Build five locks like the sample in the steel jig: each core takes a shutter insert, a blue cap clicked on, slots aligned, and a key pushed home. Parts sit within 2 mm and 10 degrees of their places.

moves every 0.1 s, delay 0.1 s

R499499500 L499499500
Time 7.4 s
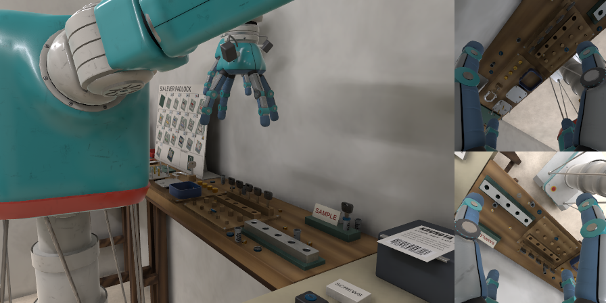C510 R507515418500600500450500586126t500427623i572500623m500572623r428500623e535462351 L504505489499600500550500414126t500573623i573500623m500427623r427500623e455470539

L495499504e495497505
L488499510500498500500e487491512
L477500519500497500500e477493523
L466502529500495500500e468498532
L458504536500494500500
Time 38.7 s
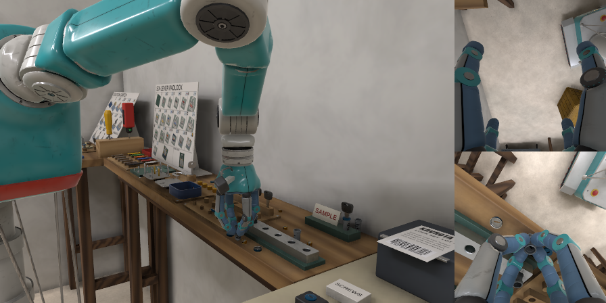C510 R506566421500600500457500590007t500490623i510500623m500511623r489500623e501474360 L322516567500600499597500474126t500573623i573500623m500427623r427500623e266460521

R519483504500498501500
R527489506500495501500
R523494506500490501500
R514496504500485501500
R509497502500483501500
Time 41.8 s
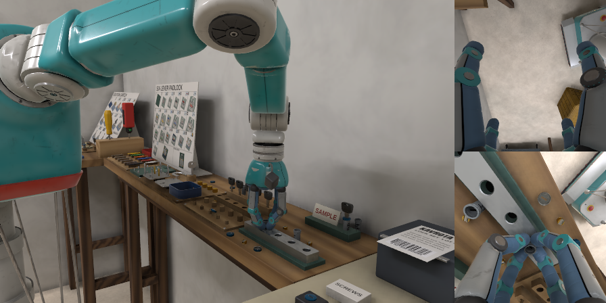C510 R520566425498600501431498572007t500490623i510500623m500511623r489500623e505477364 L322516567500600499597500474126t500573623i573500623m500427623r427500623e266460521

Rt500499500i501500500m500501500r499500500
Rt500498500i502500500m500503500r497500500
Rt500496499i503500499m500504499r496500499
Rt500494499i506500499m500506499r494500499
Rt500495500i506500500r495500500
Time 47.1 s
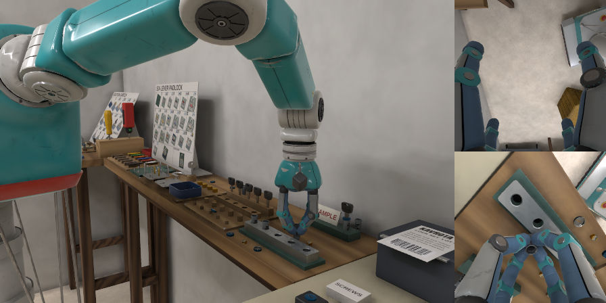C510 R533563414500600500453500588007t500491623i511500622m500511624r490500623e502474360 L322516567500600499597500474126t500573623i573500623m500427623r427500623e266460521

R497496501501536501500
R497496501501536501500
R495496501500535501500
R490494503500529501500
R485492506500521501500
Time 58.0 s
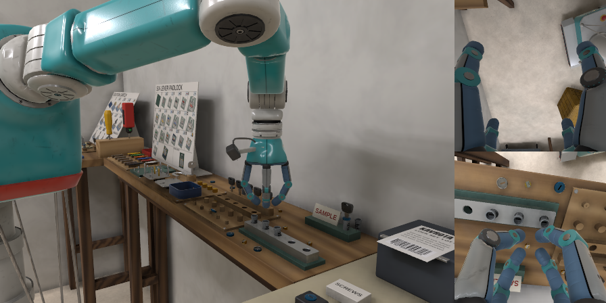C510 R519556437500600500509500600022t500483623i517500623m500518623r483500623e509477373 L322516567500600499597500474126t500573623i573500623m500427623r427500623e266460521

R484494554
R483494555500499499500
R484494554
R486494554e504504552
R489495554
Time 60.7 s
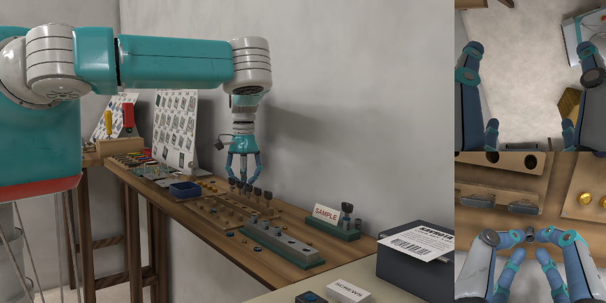C510 R512565498500600500508500600022t500483623i517500623m500518623r483500623e510494428 L322516567500600499597500474126t500573623i573500623m500427623r427500623e266461521

R500506499e499501502
R500501500
R499499500
hold
Rt500503500i497500500m500497500r504500500 L500498499
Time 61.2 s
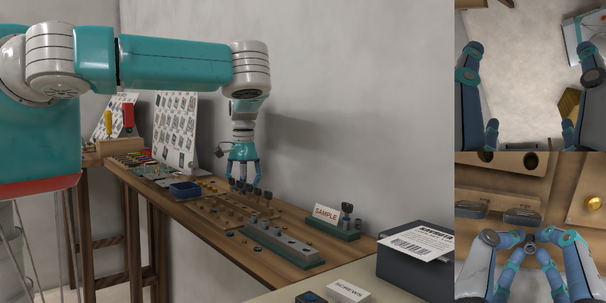C510 R512568497500600500508500600022t500483623i517500623m500518623r483500623e510494429 L322516567500600499597500474126t500573623i573500623m500427623r427500623e266460521

Rt500504500i496500500m500496500
Rt500504500r505500500
Rt500504500i496500500m500496500r505500500
Rt500504500i496500500m500496500r505500500
Rt500504500i496500500m500496500r505500500
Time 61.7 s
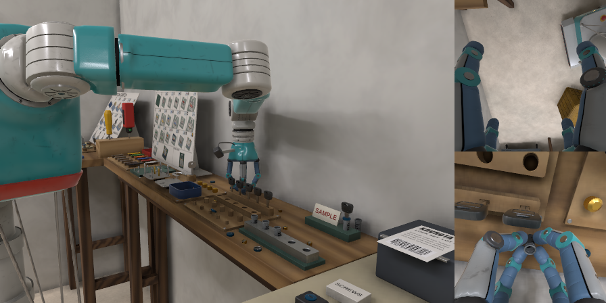C510 R512568497500600500508500600013t500488623i513500623m500514623r488500623e510494429 L322516567500600499597500474126t500573623i573500623m500427623r427500623e266460521

Rt500504500i495500500m500495500r503500500
Rt500501499i498500499m500497499r503500498
Rt500504497i493500496m500492496r509500495
Rt500506496i490500494m500490494r512500493
Rr510500494
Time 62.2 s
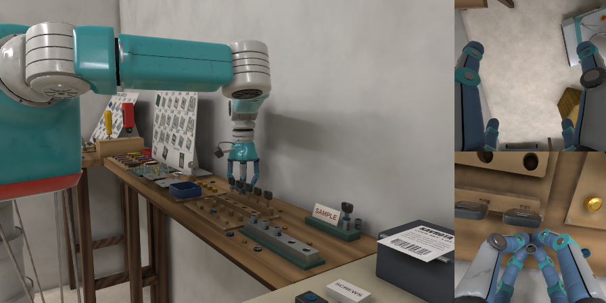C510 R512568497500600500508500600008t500490623i511500623m500511623r490500623e510494428 L322516567500600499597500474126t500573623i573500623m500427623r427500623e266460521

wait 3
Rr509500495
hold
hold
R500495500
R500490500
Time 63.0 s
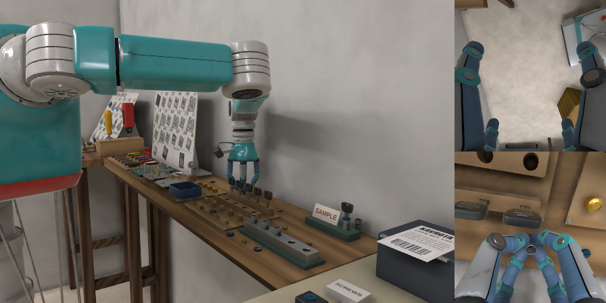C510 R512568497500600500508500600007t500490622i511500623m500511623r490500623e510494429 L322516567500600499597500474126t500573623i573500623m500427623r427500623e266460521

R500479500500502500500
R500470497500504500500
R502462488500505500500
R505460476500506500500
R508471461500507500500
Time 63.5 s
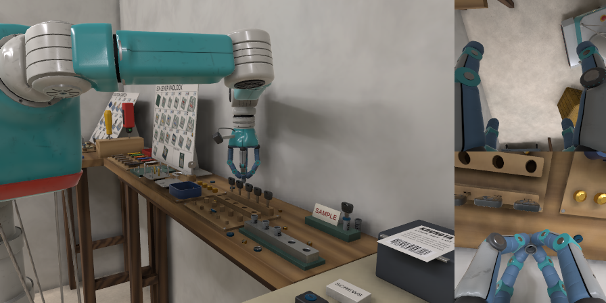C510 R512554494500600500514500599007t500490622i511500623m500511623r490500623e512486422 L322516567500600499597500474126t500573623i573500623m500427623r427500623e266460521

R510485450500508500500e508484452
R511493444500508501500e505485448
R511494445500507501500e501488448
R510494446500507500500
R510494445499507500500
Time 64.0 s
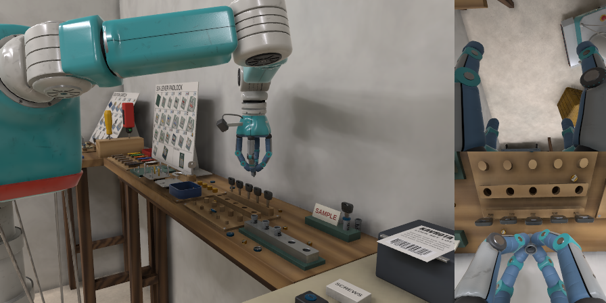C510 R518548467500600500527500596007t500490622i511500623m500511623r490500623e514479394 L322516567499600499597500474126t500573623i573500623m500427623r427500623e266461521

R511494444499507501500
R511495445500508501500
R511495445500508500500i491499495r509499496
R511495445500507500500
R511495445499507501500
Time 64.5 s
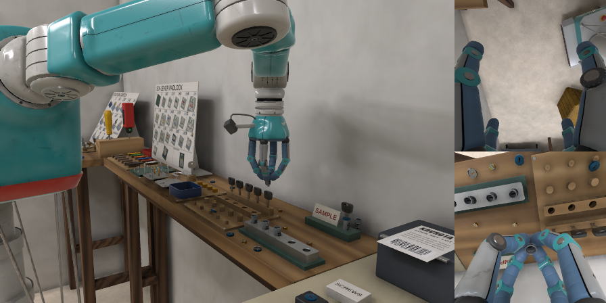C510 R524546438500600500540500592007t500490622i511500623m500511623r490500623e506474368 L322516567500600499597500474126t500573623i573500623m500427623r427500623e266460521

R510495444499507501500
R510500445500507500500i491499495r509499495
R510509449500507500500i491499495r509499495
R506525467499507500500i491499495r509499495
R503536485499506500500i491499495r509499495
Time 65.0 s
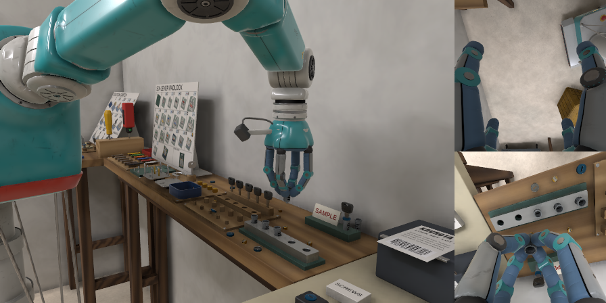C510 R529549410499600500552500585007t500490622i511500622m500511623r490500623e495470353 L322516567500600499597500474126t500573623i573500623m500427623r427500623e266460521

R501531495500504500500i491499495r509499495
R500517498500502500500i491498495r509498495
R499506499i491498495r509498495
Ri491498495r509498495
Ri491498495r509498495
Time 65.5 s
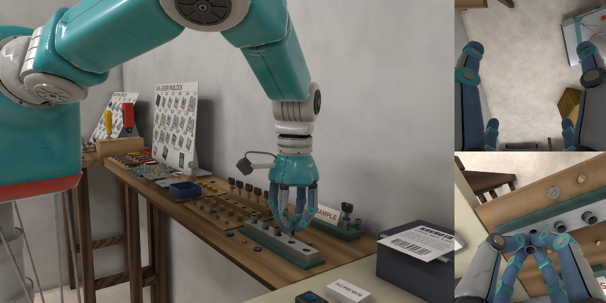C510 R530560408499600500556501583007t500490622i511500622m500511623r490500623e497472355 L322516567500600499597500474126t500573623i573500623m500427623r427500623e266460521

Ri491498495r509498495
Ri491498496r509498496
Ri491498496r509498496
R500498501i491498496r509498496
Ri491498495r509498495
Ri491498495r510498495
R500499500i491498495r510498495
Ri491498495r509498495
Ri491498495r509498495
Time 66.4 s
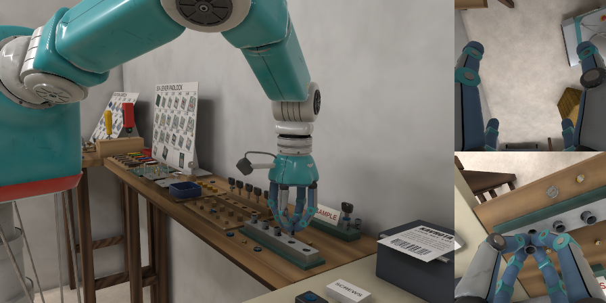C510 R530560408499600500556501583007t500490622i511500622m500511623r490500623e498472355 L322516567500600499597500474126t500573623i573500623m500427623r427500623e266460521

R500499500i491498496r509498495
R500501501501500499500i492498496r509498495
R501503502501500498500i492498496m499492496r509498496
R500504501t500506497i491498496r509498496
R500504500500500499500i491498496r509498496
R500503500i491498495r510498495
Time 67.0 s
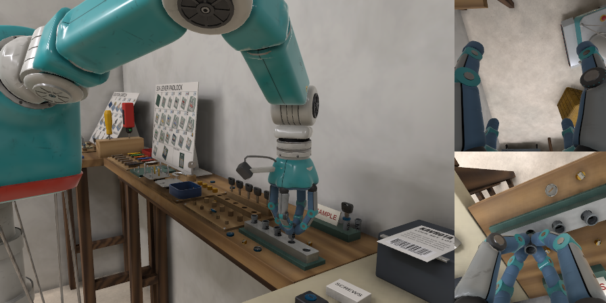C510 R530562409501600501556499583007t500490622i511500623m500511623r490500623e498472356 L322516567500600499597500474126t500573623i573500623m500427623r427500623e266460521

R500502500i491498495r510498495
Ri491498495r510498495
R500500499i492498496r510498495
R499500499i492498496r510498495
R499500500i492498496r510498495
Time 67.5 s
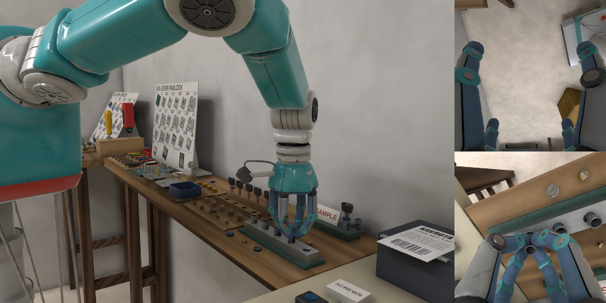C510 R530564409501600501557499582007t500490622i511500623m500511623r490500623e499473356 L322516567500600499597500474126t500573623i573500623m500427623r427500623e266460521

R500500500i492498496m499492496r510498495
R500501500i492498496m499492496r510498495
R500503500i492498496m499492496r510498495
R500503500i492498496m499492496r510498495
R500503500i492498496m499492496r510498495
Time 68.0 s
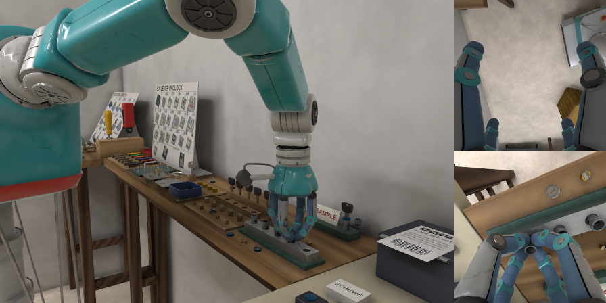C510 R530566409501600500557499582007t500490622i511500623m500511623r490500623e499474357 L322516567500600499597500474126t500573623i573500623m500427623r427500623e266460521

Ri492498496m499492496r510498495
Ri492498496m499492496r509498495
Ri491498496m499492496r509498495
Ri491498496m499492496r509498495
Ri491498496m499492496r509498496
Ri492498496m499492496r509498496
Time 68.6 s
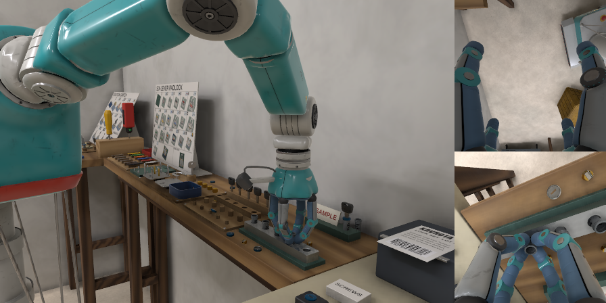C510 R530566409501600500557499582007t500490622i511500623m500511623r490500623e499474357 L322516567500600499597500474126t500573623i573500623m500427623r427500623e266460521

Ri492498496m499492496r509498496
Ri492498496m499493496r509498496
Rt500503499i496499498m500496498r504499498
Rt500499500i501500500m500501500r499500500
Rt500498500i502500500m500502500r498500500
Rt500497500i503500500m500503500r497500500
R500499499t500496500i504500500m500504500r496500500
Rt500495500i505500500m500505500r493500500
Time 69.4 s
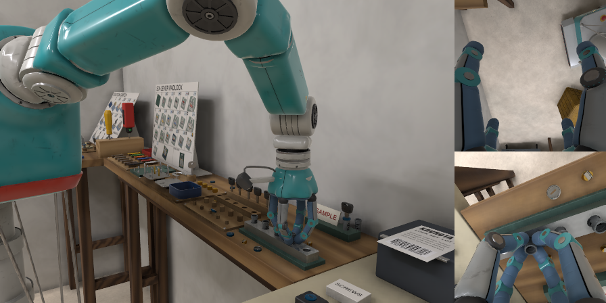C510 R530566409501600501557499582012t500488623i513500622m500513623r488500623e499474357 L322516567500600499597500474126t500573623i573500623m500427623r427500623e266460521

Rt500494500i506500500m500505500r493500500
Rt500494501i505500501r496500501
Ri502500501
Rt500499501i501500501m500501501
R499498500t500501500
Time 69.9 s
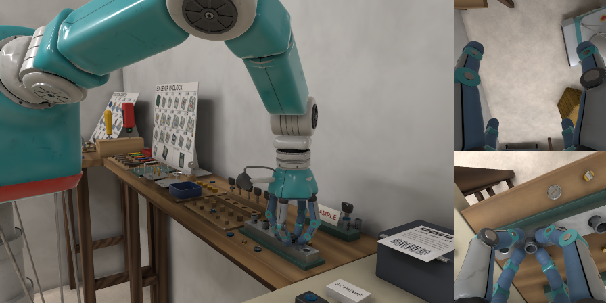C510 R530566409501600501557499582025t500480623i517500623m500518623r483500623e499474357 L322516567500600499597500474126t500573623i573500623m500427623r427500623e266460521

Rt500502500r499500500
R500498500
Rm500499500
R500497500
hold
R500498500
hold
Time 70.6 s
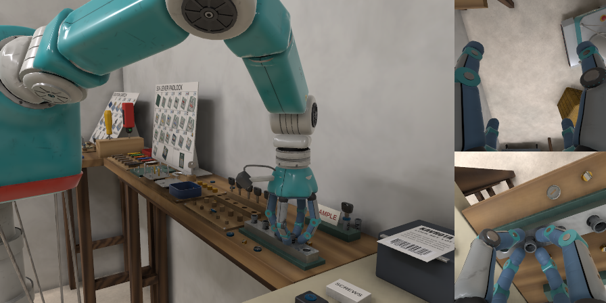C510 R530566409501600501557499582022t500482623i518500623m500517623r482500623e499473357 L322516567500600499597500474126t500573623i573500623m500427623r427500623e266460521

hold
R500497500
R499494500m500501500
R501489500500496500500t500491500i509500500m500509500r491500500
R503484501500490500500t500483500i517500500m500518500r483500500
R506482503499481501500t500477500i525500500m500525500r476500500
R509484505498473502500t500473500i528500500m500528500r472500500
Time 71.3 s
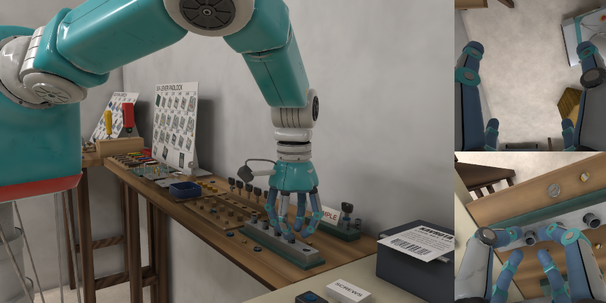C510 R531561410501600501548499588043t500471624i527500623m500527623r473500623e498472356 L322516567500600499597500474126t500573623i573500623m500427623r427500623e266460521

R510487507499469502500t500472500i529500500m500529500r471500500 L500499500
R511487508499468502500t500471499i530500499m500529499r470500499
R511487507499467502500t500482500i522500499m500522499r478500499
R512488507499467502500t500490500
R512489507499467502500t500495499
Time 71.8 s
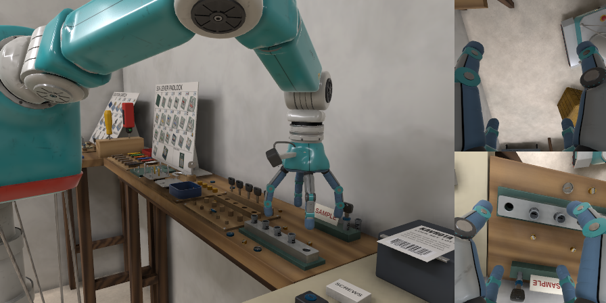C510 R537554413498600498491502600120t500433624i567500623m500567624r433500623e501474360 L322516567500600499597500474126t500573623i573500623m500427623r427500623e266460521

R512489507500467502500
R512490508500467502500
R513490508500467503500t500499500
R520492512500473502500t500501500
R530494518500482501500e515509527
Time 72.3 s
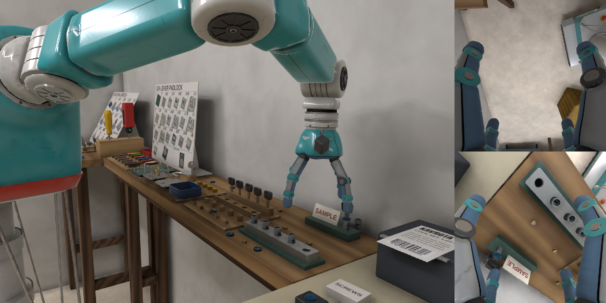C510 R544550418496600496436500577126t500429623i569500623m500570623r431500623e505476366 L322516567500600499597500474126t500573623i573500623m500427623r427500623e266460521

R528508517499490501500t500501500e515512529
R516527510e511515521
R505532502e506513511
R500522499
R500508500501500499500
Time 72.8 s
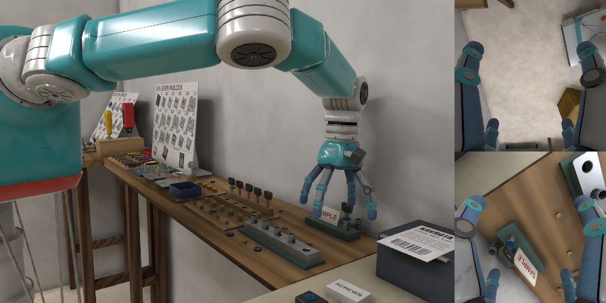C510 R553559423495600495427500568126t500430623i569500623m500570623r431500623e511483376 L322516567499600499597500474126t500573623i573500623m500427623r427500623e266461521

R499502500
hold
hold
R500499500
R503501501
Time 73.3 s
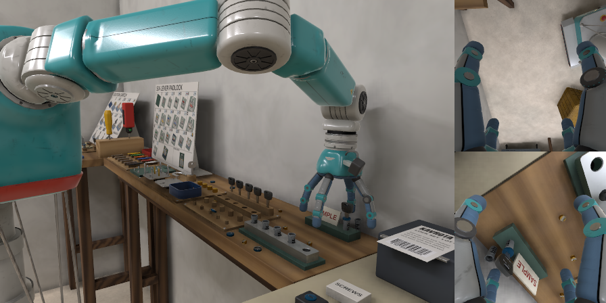C510 R553561424496600496427500568126t500430623i569500623m500570623r431500623e511483376 L322516567500600499597500474126t500573623i573500623m500427623r427500623e266461521

R505504502
R503507501
R501508500
R500507499
R500504499
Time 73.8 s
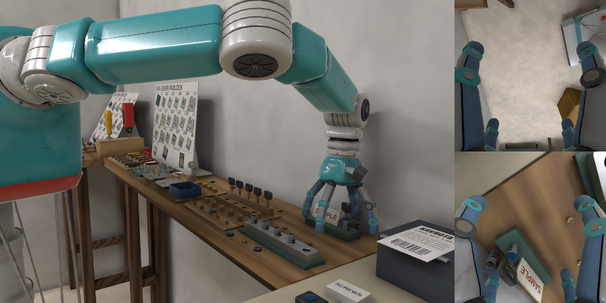C510 R555565424496600496427500568126t500430623i569500623m500570623r431500623e511485378 L322516567500600499597500474126t500573623i573500623m500427623r427500623e266461521

R500501497
R501499494
R502498492
R502498493
hold
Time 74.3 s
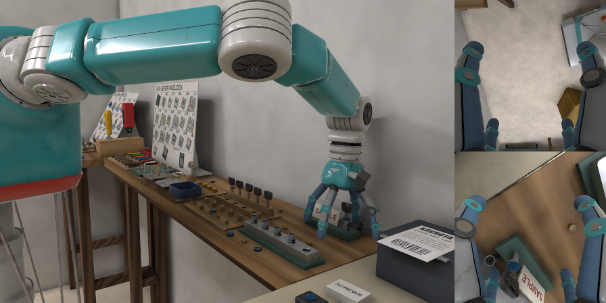C510 R556566421496600496427500568126t500430623i569500623m500570623r431500623e511485376 L322516567500600499597500474126t500573623i573500623m500427623r427500623e266461521

hold
hold
hold
hold
hold
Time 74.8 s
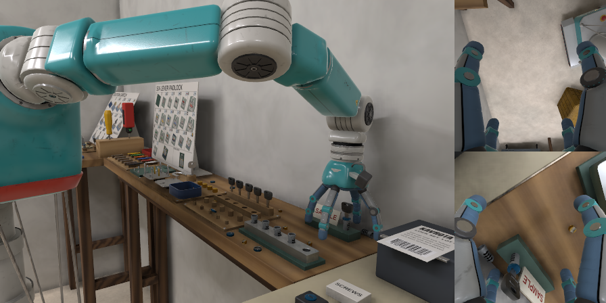C510 R556566421496600496427500568126t500430623i569500623m500570623r431500623e511485376 L322516567500600499597500474126t500573623i573500623m500427623r427500623e266461521

hold
hold
R502498496500504500500
R505497493500507499500
R507498491500508499500
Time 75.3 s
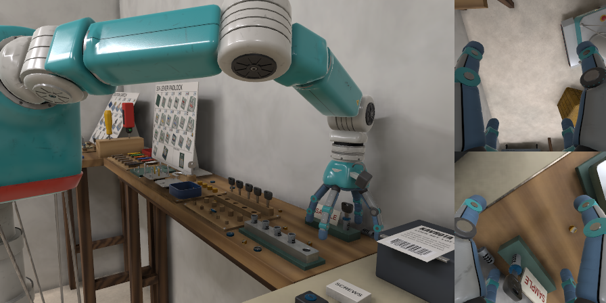C510 R557566420496600496430500572126t500430623i569500623m500570623r431500623e511485376 L322516567500600499597500474126t500573623i573500623m500427623r427500623e266461521

R507501490500507500500
R504504493500506500500
R501505497
R500504500500501500500
R500502500
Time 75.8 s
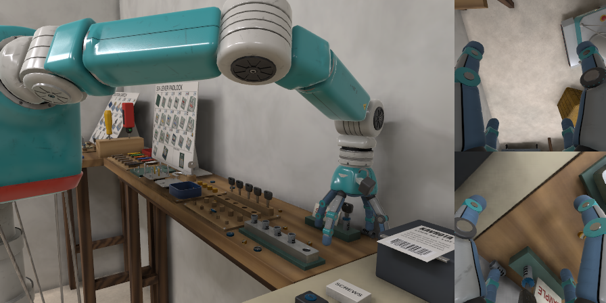C510 R559568417496600496437500577126t500430623i569500623m500570623r430500623e511486376 L322516567500600499597500474126t500573623i573500623m500427623r427500623e266461521

R498500499
R495499497
R494499496
R495499496
R495499497r502500501
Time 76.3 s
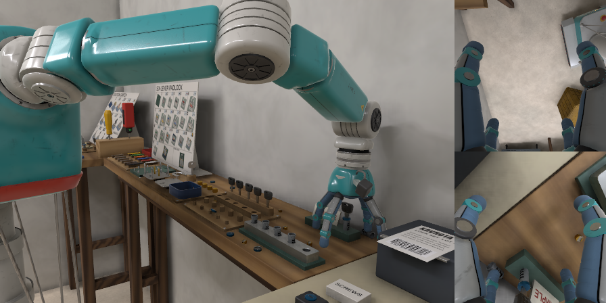C510 R557568416496600497437500577126t500430623i569500623m500570623r429500622e510486374 L322516567500600499597500474126t500573623i573500623m500427623r427500623e266461521

R495499497
R496495497500501500500r503500501
R498492498500502500500
R503492501500504500500r501500500
R507494504500504500500r499500500
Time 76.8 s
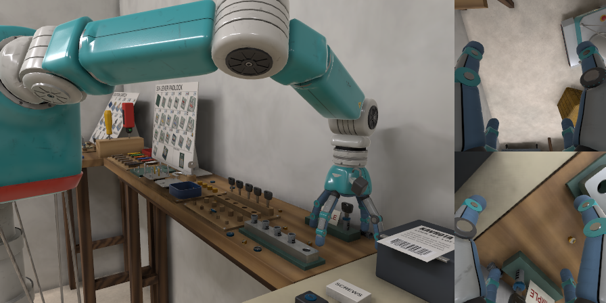C510 R556566415496600497439500579126t500430623i569500623m500570623r431500623e510484373 L322516567500600499597500474126t500573623i573500623m500427623r427500623e266461521

R508497504500504500500
R507499502
R504500501500501500500
hold
R500498500
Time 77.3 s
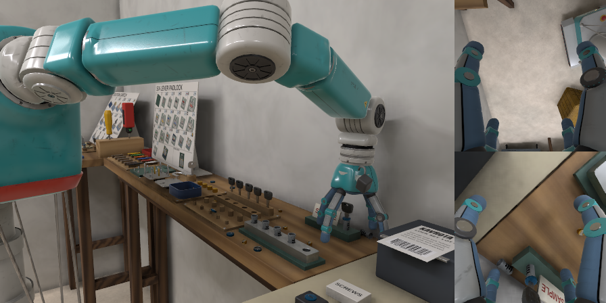C510 R559566417495600497442500582126t500430623i569500623m500570623r430500623e511486375 L322516567500600499597500474126t500573623i573500623m500427623r427500623e266461521

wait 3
R500501500
R501503501
R501504501
R500503500
R497500499
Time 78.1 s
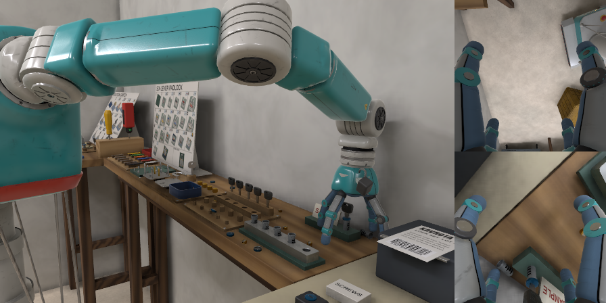C510 R559568417496600497442500582126t500430623i569500623m500570623r430500623e511487376 L322516567500600499597500474126t500573623i573500623m500427623r427500623e266461521

R496498498
R495498497r501500500
R495498497
R495498497
R496498497
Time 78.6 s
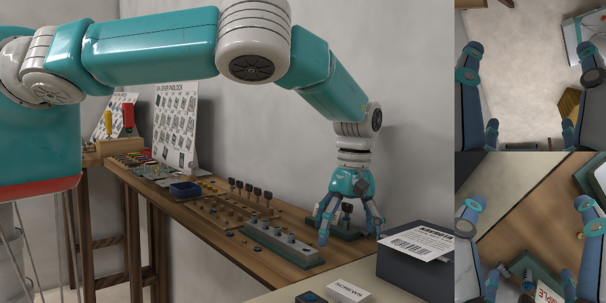C510 R557568416496600497442500582126t500430623i569500623m500570623r429500623e510486374 L322516567500600499597500474126t500573623i573500623m500427623r427500623e266461521

R498495498r502500500
R501493500
R505495503
R507499505r499500500
R506504504
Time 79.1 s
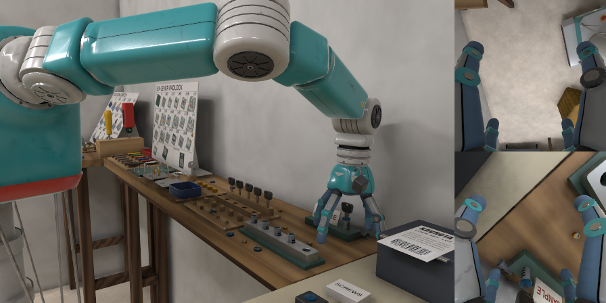C510 R558566416496600497442500582126t500430623i569500623m500570623r432500623e511486375 L322516567500600499597500474126t500573623i573500623m500427623r427500623e266461521

R503506502
R501507500
R500506499
R499503499
hold
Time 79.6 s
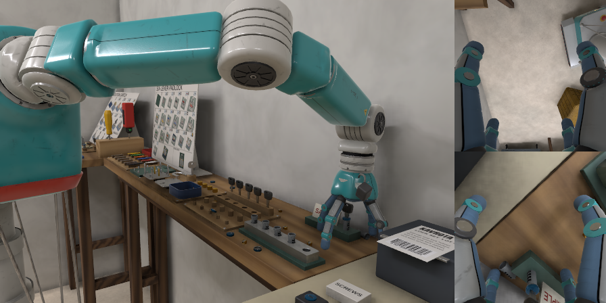C510 R559570417496600497442500582126t500430623i569500623m500570623r430500623e511488376 L322516567500600499597500474126t500573623i573500623m500427623r427500623e266461521

hold
hold
R498497498499501502500
R496496496498501503500
R496496495498502503500
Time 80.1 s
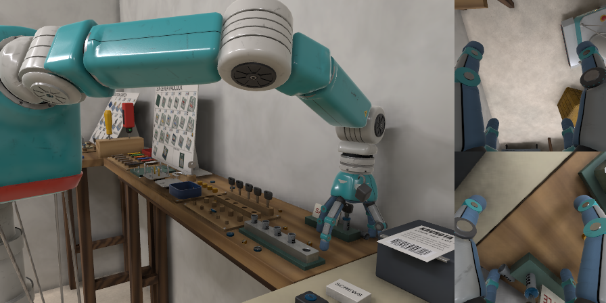C510 R558570416493600495443500582126t500430623i569500623m500570623r430500623e511488376 L322516567500600499597500474126t500573623i573500623m500427623r427500623e266461521

R497497495
R498497495499502502500
R498497495499502502500
R498497496498502502500
R497497495498502502500e501498502
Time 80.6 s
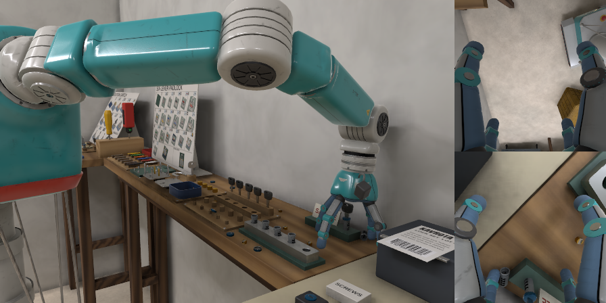C510 R557569414489599493446500584126t500430623i569500623m500570623r430500623e511488376 L322516567500600499597500474126t500573623i573500623m500427623r427500623e266461521

R496496496498501503500e499496501
R496496496498500503500e500497502
R496497497498500503500
R497496498499500502500
R498495498
